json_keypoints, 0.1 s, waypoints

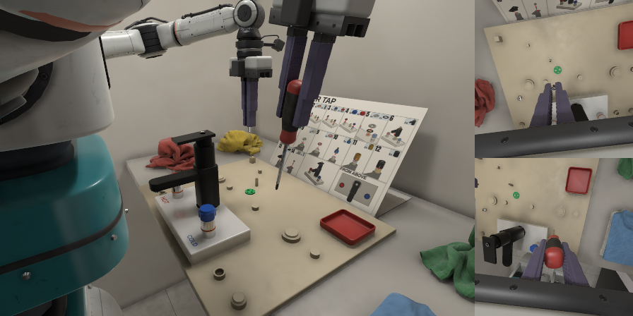R 395 -111 303, 0 21 -98, 0 -98 -21, 29. L 500 161 224, 0 0 -100, 0 -100 0, 8. Base. Camera 117 -397 382, 49 79 -36, 85 -53 -2
{"right": {"points": [395.5, -136.8, 420.1, 395.1, -87.6, 308.0, 395.2, -135.1, 297.7]}, "left": {"points": [500.2, 161.3, 344.5, 499.6, 147.3, 224.5, 499.6, 175.1, 224.5]}, "base": [0.0, 0.0, 0.000]}

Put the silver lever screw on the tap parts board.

{"right": {"points": [395.4, -137.7, 420.2, 395.1, -101.5, 305.4, 395.3, -121.3, 300.9]}, "left": {"points": [515.2, 162.4, 309.0, 514.7, 151.6, 189.1, 514.6, 171.6, 189.0]}, "base": [0.3, 0.0, 0.000]}
